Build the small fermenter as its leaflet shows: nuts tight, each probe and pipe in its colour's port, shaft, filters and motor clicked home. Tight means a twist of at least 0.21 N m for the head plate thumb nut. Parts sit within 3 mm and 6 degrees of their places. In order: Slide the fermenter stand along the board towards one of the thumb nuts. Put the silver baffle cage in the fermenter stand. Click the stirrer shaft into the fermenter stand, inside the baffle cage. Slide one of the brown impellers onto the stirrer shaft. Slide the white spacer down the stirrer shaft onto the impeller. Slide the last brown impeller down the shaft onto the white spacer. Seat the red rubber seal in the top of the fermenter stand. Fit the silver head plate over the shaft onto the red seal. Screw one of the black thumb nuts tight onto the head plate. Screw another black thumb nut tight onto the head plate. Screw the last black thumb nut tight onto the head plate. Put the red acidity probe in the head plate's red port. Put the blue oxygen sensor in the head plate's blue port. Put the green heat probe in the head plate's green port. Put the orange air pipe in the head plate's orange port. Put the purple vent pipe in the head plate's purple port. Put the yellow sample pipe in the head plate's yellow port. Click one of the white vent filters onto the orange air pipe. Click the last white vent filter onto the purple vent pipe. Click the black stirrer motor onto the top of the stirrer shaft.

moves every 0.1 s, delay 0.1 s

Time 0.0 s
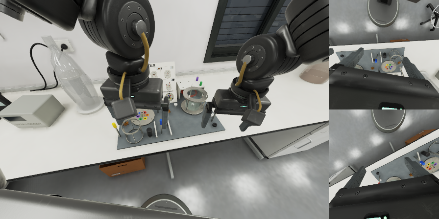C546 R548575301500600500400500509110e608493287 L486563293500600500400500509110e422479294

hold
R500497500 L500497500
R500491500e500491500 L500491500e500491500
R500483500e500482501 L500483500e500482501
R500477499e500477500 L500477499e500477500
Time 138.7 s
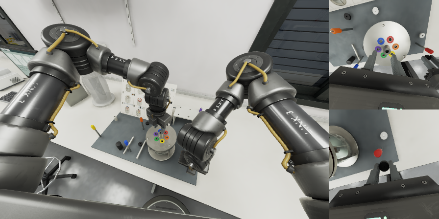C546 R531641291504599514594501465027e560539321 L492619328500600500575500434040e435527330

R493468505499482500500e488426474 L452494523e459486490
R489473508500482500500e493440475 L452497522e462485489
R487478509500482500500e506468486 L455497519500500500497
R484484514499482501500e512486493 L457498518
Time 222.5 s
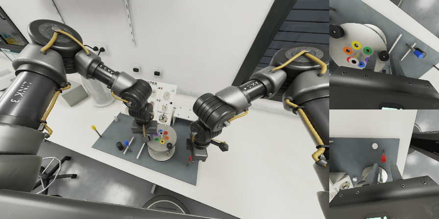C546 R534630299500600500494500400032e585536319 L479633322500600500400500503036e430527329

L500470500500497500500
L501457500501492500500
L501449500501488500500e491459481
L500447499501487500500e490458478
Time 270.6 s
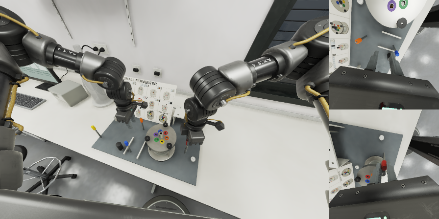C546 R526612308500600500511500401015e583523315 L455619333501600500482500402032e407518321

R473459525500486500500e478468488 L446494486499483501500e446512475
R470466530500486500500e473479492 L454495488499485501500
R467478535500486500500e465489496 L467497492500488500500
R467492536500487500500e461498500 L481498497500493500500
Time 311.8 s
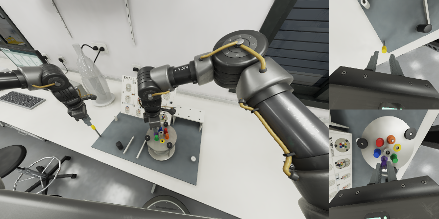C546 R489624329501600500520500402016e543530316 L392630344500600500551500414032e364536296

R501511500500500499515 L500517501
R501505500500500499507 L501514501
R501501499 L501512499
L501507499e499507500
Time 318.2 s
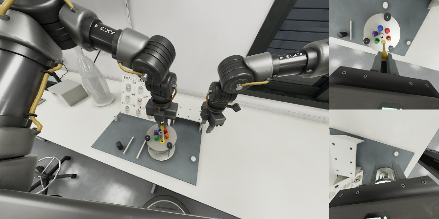C546 R551615327500600500520500402043e604519308 L499601319500600500597500476016e441508321

hold
L499504500e501499499
L498508501
L498508501
L499506500
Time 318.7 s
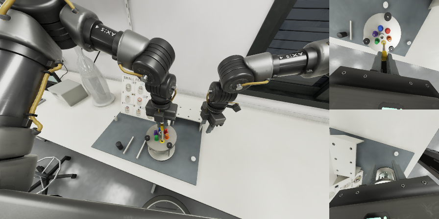C546 R551615327500600500520500402043e603519308 L498602319500600500597500476016e441508322

L499506500
L500506499
L500504499
hold
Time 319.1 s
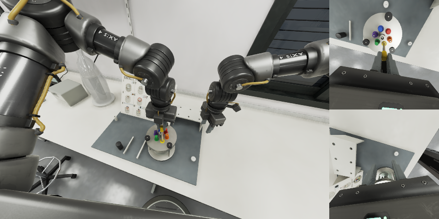C546 R551614327500600500520500402043e604519308 L498605319500600500597500476016e442510322

hold
hold
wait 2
L500511500
L501523500
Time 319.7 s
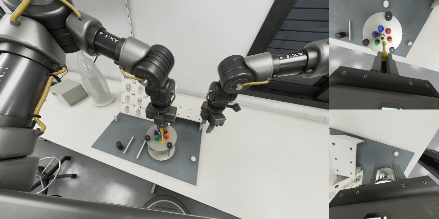C546 R551614327500600500520500402043e604519308 L498606319500600500597500476016e442510323

L501531499
L500535500
L500537500
L500534500
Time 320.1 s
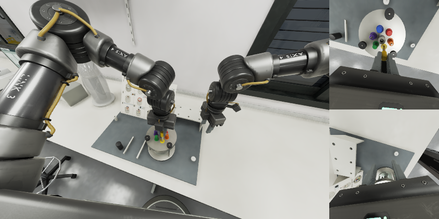C546 R551614327500600500520500402043e603519308 L498618319500600500597500476016e444519327

L500524499
L499515499501500500514
L499506500500500500507
L500502500500500500500
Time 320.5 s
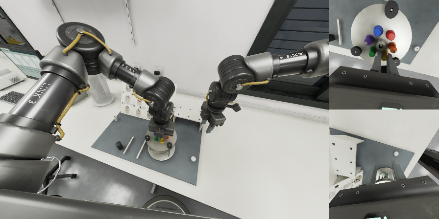C546 R551615327500600500520500402043e603519308 L498629319500600500597500476016e447528330

hold
hold
L500499500
hold
hold
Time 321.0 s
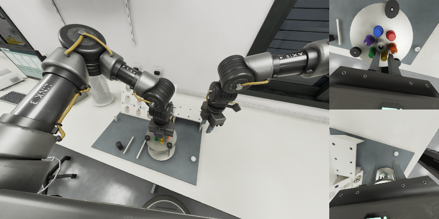C546 R551615327500600500520500402043e603519308 L498630319500600500597500476023e447529330

hold
R498509496 L500490500e499489497
R496520491 L500478500e497480494
R493533484 L500466501e493472491
R490541480 L498461505
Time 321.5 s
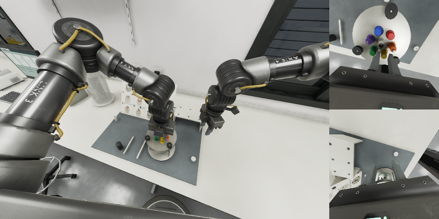C546 R551619325500600500520500402043e603522309 L498625319500600500597500476023e446524328

R488546478 L491467520
R488548479 L485480536500500500520
R488548480 L481492545
R488546480e485538511 L481499548
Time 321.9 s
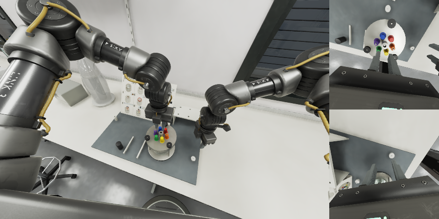C546 R546638317500600500520500402043e598537316 L495612328500600500597500476023e439515326

R492536483e489531507 L481502548
R495524487e493521504 L481503547
R498513492e496510502 L481503547
L482505547
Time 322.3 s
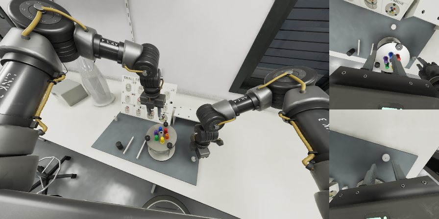C546 R543654309500600500520500402043e593551319 L486612348500600500597500476043e433517326

L481505547
L482505545
L486504536
L491503524
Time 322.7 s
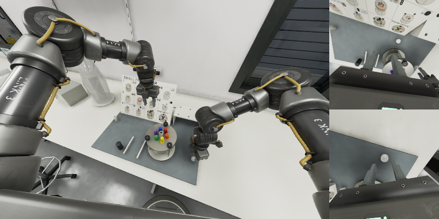C546 R542655309500600500520500402043e592551319 L479613365500600500597500476043e435522328

L496501511
L499500503
hold
hold
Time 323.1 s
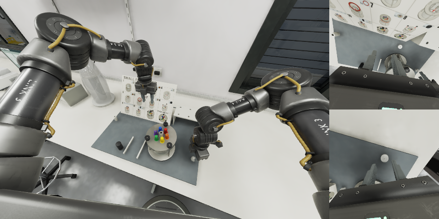C546 R542655309500600500520500402043e592551319 L475614374500600500597500476043e436524329

R500500500
hold
hold
R500500500
hold
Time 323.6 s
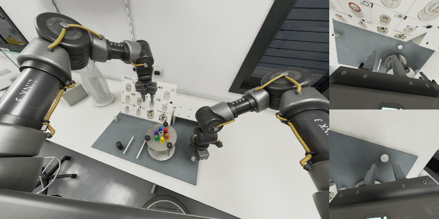C546 R542655309500600500520500402043e592551319 L475615374500600500597500476043e436524329

hold
R500508499
R501516499
R502518499
R502516500
